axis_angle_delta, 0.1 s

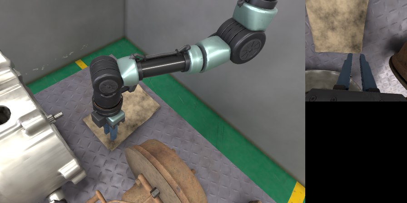R 334 179 77, 0 11 -99, -72 69 7, 18. Camera 283 386 600, -13 -53 -84, -99 0 15

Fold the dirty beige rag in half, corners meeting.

position: -0.1 0.0 0.2; rotation: -0.46 0.58 0.67 0.2
